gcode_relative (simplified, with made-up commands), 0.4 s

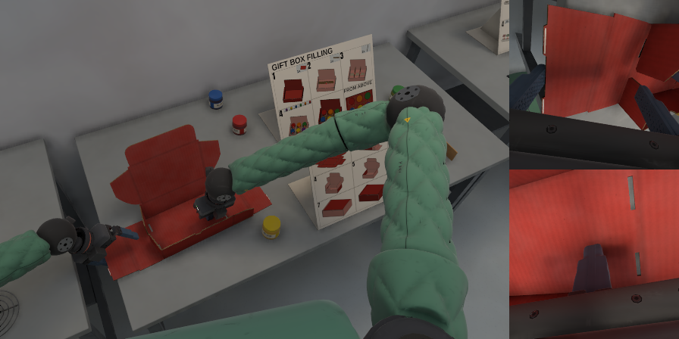R 687 -134 16, 17 17 -97, 21 -97 -13, 0. L 655 139 34, 9 -52 -85, 15 -83 53, 110. Base. Camera 66 -16 1076, 56 -23 -80, -34 -94 4

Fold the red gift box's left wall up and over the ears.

T2 G91 G1 X0.7 Y-1.7 Z23.8 A-3.7 B-0.5 C0.1 S109.6
